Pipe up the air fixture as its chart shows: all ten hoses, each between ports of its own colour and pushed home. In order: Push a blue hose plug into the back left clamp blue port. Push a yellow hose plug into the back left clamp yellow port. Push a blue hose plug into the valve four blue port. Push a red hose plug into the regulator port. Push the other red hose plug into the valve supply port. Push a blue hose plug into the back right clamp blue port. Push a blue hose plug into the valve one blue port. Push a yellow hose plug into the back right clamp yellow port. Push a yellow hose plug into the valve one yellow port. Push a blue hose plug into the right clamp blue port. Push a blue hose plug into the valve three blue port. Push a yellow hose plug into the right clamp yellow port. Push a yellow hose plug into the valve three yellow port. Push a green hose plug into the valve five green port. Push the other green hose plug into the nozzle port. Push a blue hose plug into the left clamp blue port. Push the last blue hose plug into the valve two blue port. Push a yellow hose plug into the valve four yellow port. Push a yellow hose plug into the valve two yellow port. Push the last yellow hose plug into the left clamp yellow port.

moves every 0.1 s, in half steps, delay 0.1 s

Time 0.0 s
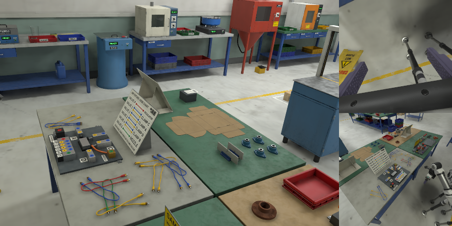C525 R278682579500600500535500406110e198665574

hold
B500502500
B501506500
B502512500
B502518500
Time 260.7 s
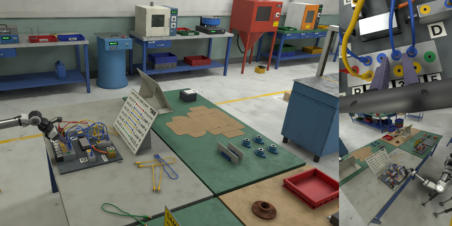C525 R357726620554579530548500412023e245688561

R473430483
R480442489e482468499
R488460492e487474501
R494480496
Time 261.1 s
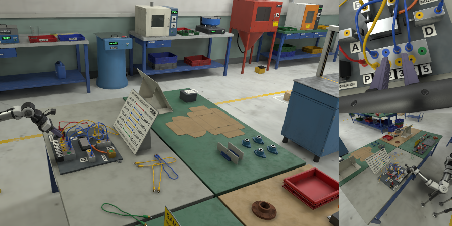C525 R353714617554579530548500412023e241682561

hold
hold
hold
R507490486494494496500
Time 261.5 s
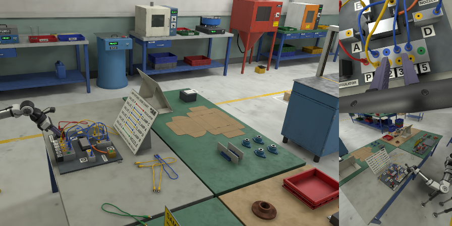C525 R353713617554579529548500412023e241682561

R515478468489488494503
R522464448483482490500
R525458435478478488500
R527454430472474485500e506494504
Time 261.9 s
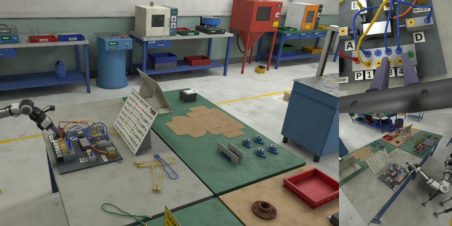C525 R357707608556578527557487419026e241682561

R529456429472476485495e509492507
R528460432472476485500e512496508
R529468434470478486500e516504508
R530474438469478489505
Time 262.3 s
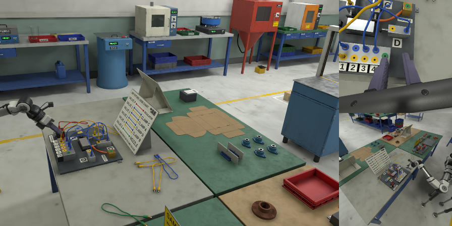C525 R363698592560577521568464436021e243681563

R531482439469480489500
R533492443468480490500
R534496447468482490500e525516509
R539500449466482490500e531514511
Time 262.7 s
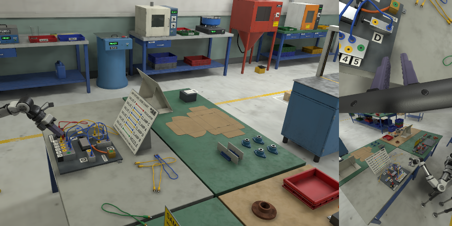C525 R369696583563576514572449454021e249684565

R545502451466484492503e537514515
R550504458465486495500e546516516
R553504461464488496500e550516516
R556502462462490496500e554512516
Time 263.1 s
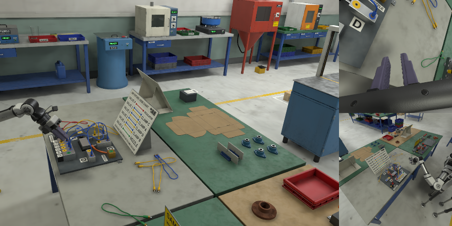C525 R380697573566575500574436479024e257687568

R558504463461490499495
R562502466462492503500
R562504468463494505500
R562506468464496506505
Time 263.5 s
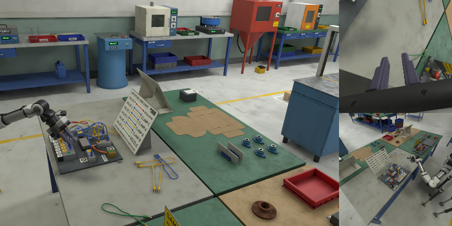C525 R391698567565574485575434498018e270689572

R562508468463496509500
R562506468463496511500e571496510
R561502468464498513500e571490510
R558504467466498516500
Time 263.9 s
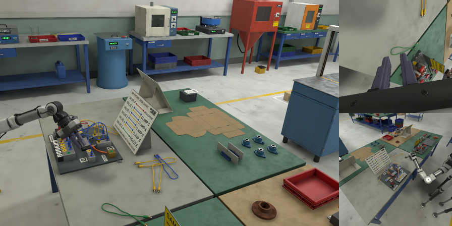C525 R404699560560573467580442516019e285688574

R558508467466500518503
R557514465467502520500
R553520465467504520500
R551530466471506523496
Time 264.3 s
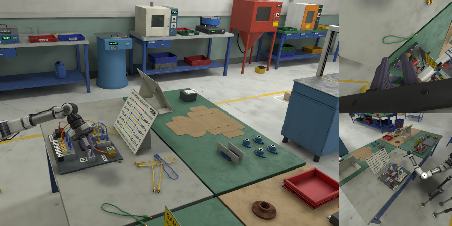C525 R415702553550571449587459527022e301688574

R550536469473508524495
R551542470474512526500
R548546476477512527505
R547550476479514528500
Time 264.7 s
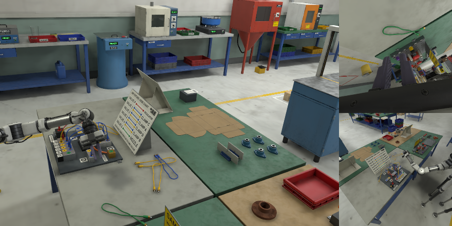C525 R427711547530566432595483526017e320687569

R543548478482514529500e602478458
R534540482486512523500
R522528491492508516500
R511516495497504508500
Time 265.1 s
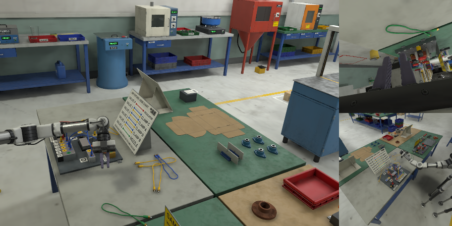C525 R432718544516563424598499519017e337684561

hold
hold
hold
B504500500
B513500500
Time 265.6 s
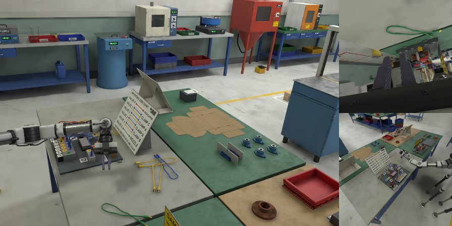C525 R433719544514563424598500518017e339684561

B526500500
B540500500
B552500500
R503502501 B561500500
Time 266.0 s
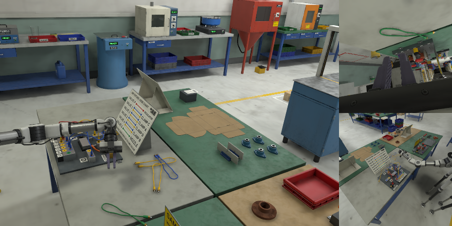C525 R444718548515563424598500519017e352684566

B566500500
B567500499
B565500499
B560500500
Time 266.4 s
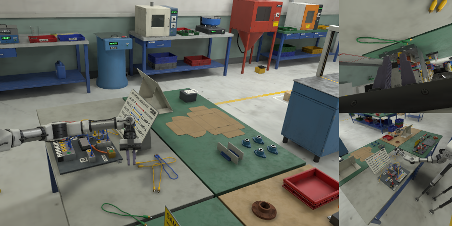C525 R469719557514563424598500518017e378683575

B551500500
B540500500
B527500500
R497496499500500500500 B514500500
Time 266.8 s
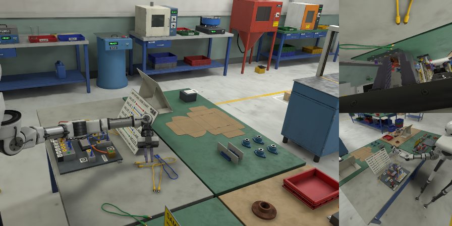C525 R487719564514563424598500518017e394683582

hold
hold
hold
hold
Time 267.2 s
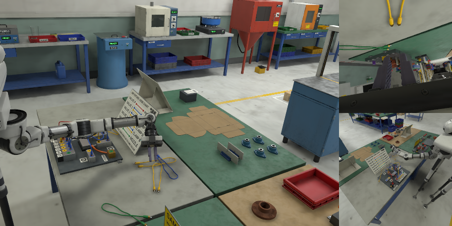C525 R489718565514563424598500518017e395683582

hold
hold
hold
R502518495
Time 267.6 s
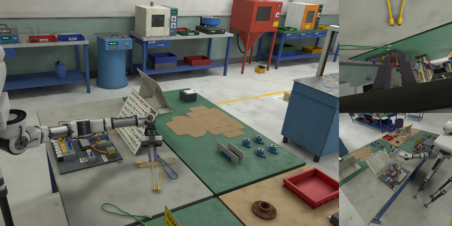C525 R489719565514563424598500518017e395683582

R505540487500502500500
R509564479498504501500
R510574476497506499500
R509582475497506499500
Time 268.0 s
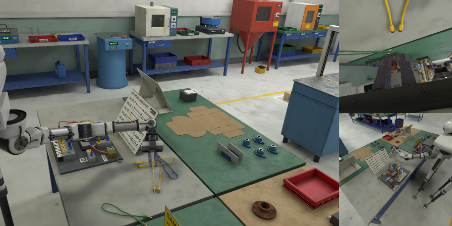C525 R491729562512562423599500516017e398688578

R510578476499506498500
R507564480500504500500
R505544487
R504522494
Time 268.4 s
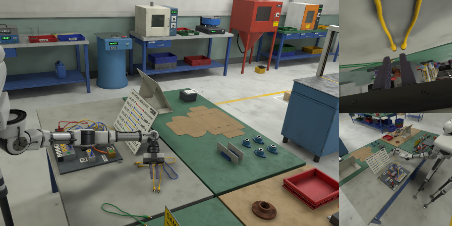C525 R492743557510561422599500513017e403693572

hold
R500500500
hold
hold
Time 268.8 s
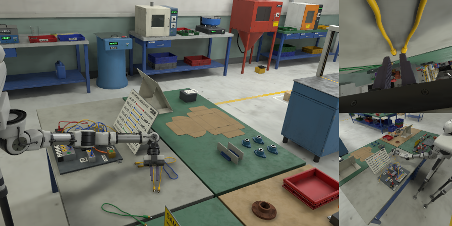C525 R492743557510562422599500513017e403693572

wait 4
R496508486500506500500
R494516474500512500500
R495520472
R499520481e502504495
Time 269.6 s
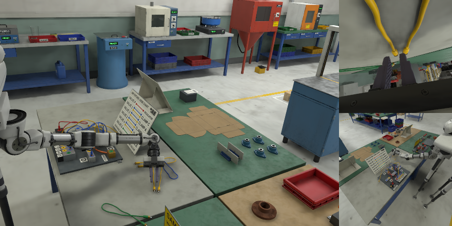C525 R492746553506562422600500508017e404694570

R500516489e499502498
R501512493500500500507e501500497
hold
hold
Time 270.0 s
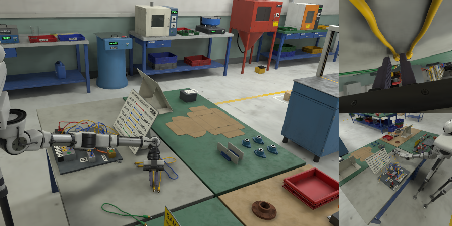C525 R492749552506562422600500508017e404694570

hold
R500500500
R500500494
R502500488
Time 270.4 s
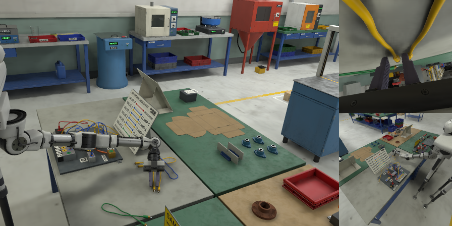C525 R492749551506562422600500508024e404694570

R500502485
R501502487
R501504487
R502502488
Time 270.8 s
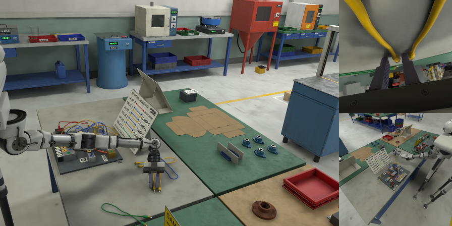C525 R492749549506562422600500508024e403696570

hold
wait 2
R500502500500500500477
hold
hold
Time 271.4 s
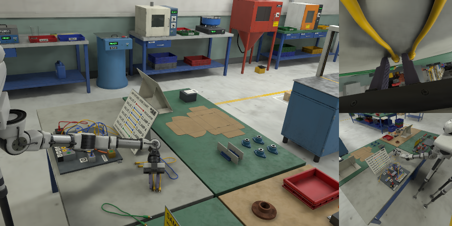C525 R492749548506562421600500508021e403696570

hold
hold
hold
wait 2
R501478497
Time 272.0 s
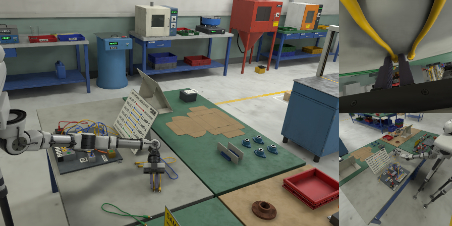C525 R492749548506562421600500508013e403696570

R503452497
R503420497500496500500
R501404497500494500500
R499394498499490498500e471470540
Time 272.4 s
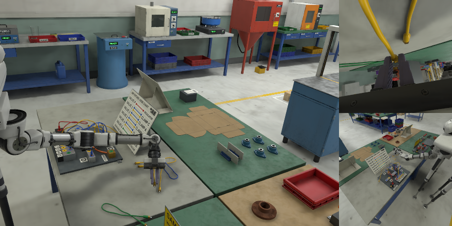C525 R492736547508562422599500510013e400693575

R498394501499488498500e469466539
R496394506501484497500e465468541
R498394512503482497500e465468536
R495394515503478497500e463468537
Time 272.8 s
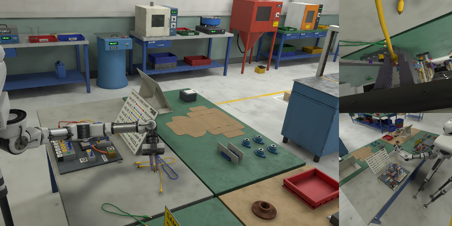C525 R492714548517563424598498521013e393686582

R494394518502476495500e461466536
R494396516504476494500e464462532
R498396516504478494500e471456525
R500396515506480493500e479452522
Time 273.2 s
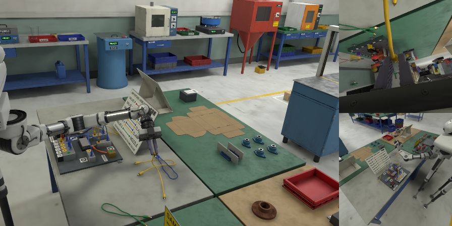C525 R491693551532564430593494536013e386678589

R499400518508482492500e480450519
R497398519507484491500e481450517
R497392519508486488500e484444513
R496394517510486487500e486440512
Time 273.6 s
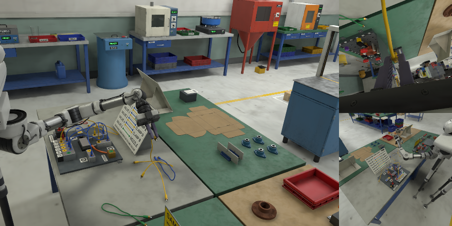C525 R491669555545565439587484547013e382668592

R499396518512488488500e486438508
R499398518514488488500e491438504
R499398518514490488500e492436501
R496420517512492488500e492450501
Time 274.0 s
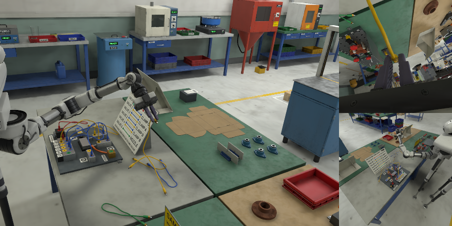C525 R490651558554567448582474551013e380655593

R497442514510496492500e493462499
R499474509505498496500
hold
R502498499
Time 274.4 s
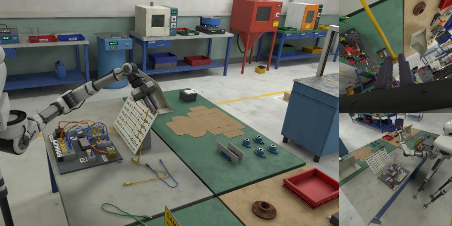C525 R490643560557567452580469552013e379650593

hold
hold
hold
hold
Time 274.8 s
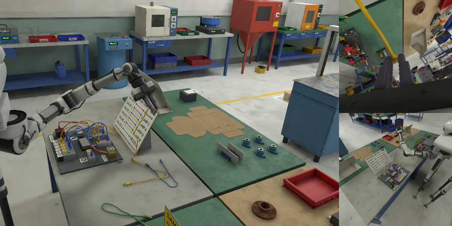C525 R490643560557567452580469552013e379650593

hold
hold
hold
hold
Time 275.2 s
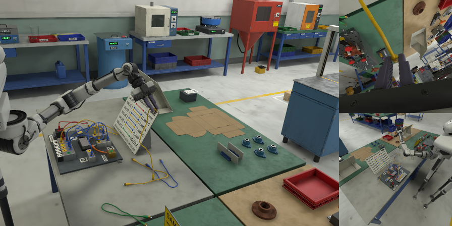C525 R490643560557567452580469552013e379650593

hold
hold
hold
hold
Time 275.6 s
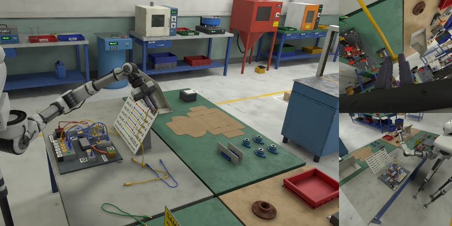C525 R490643560557567452580469552013e379650593

hold
hold
hold
hold
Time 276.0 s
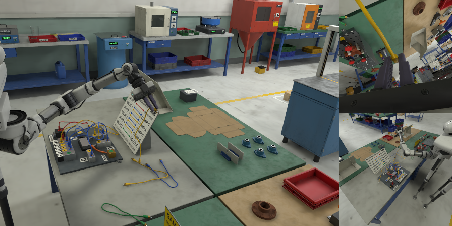C525 R490643560557567452580469552013e379650593

hold
hold
hold
hold
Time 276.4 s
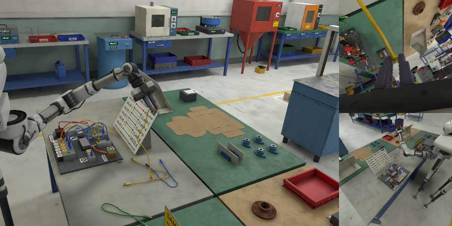C525 R490643560557567452580469552013e379650593

hold
hold
hold
hold
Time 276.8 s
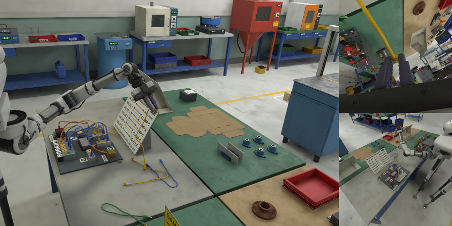C525 R490643560557567452580469552013e379650593

hold
hold
hold
hold
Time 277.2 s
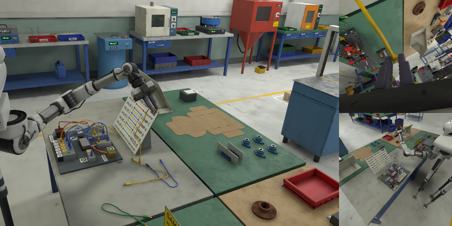C525 R490643560557567452580469552013e379650593

hold
hold
hold
hold
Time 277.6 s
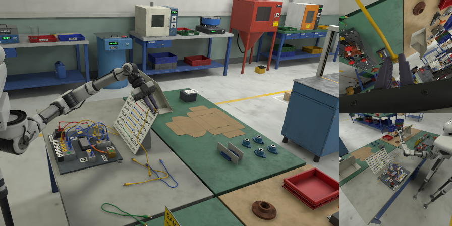C525 R490643560557567452580469552013e379650593

hold
hold
hold
hold
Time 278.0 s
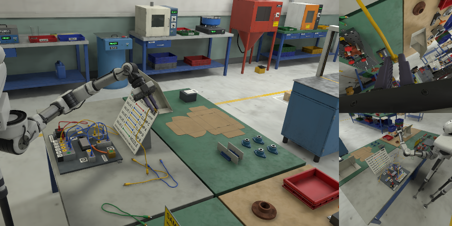C525 R490643560557567452580469552013e379650593

hold
hold
hold
hold
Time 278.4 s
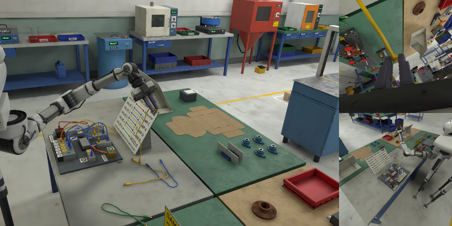C525 R490643560557567452580469552013e379650593

hold
hold
hold
hold
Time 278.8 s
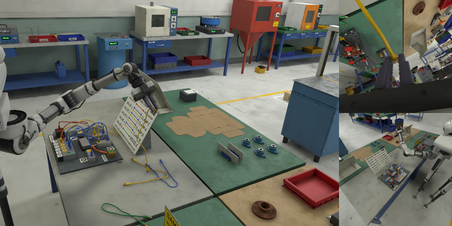C525 R490643560557567452580469552013e379650593

hold
hold
hold
hold
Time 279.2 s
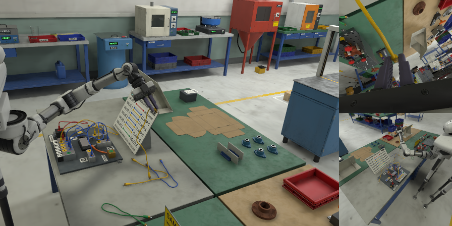C525 R490643560557567452580469552013e379650593

hold
hold
hold
hold
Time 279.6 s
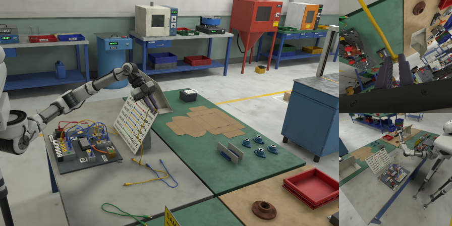C525 R490643560557567452580469552013e379650593

hold
hold
hold
hold
